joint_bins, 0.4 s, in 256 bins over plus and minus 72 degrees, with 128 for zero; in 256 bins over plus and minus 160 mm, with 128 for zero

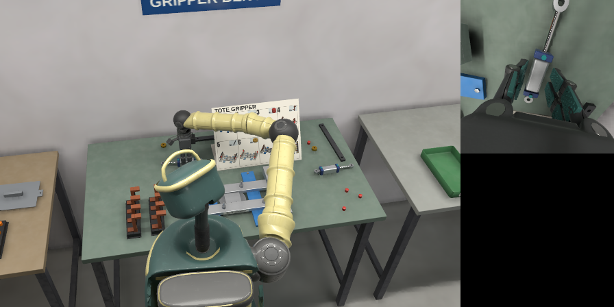R joints 107 18 68 85 108 76 -30, 808 49 46, 1 -1 -100, 100 4 1, 44. Torso joints 540. Base. Camera -804 12 1568, 73 -8 -68, -9 -100 2

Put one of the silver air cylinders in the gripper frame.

126 128 127 128 126 126 129 101 128 128 128 128
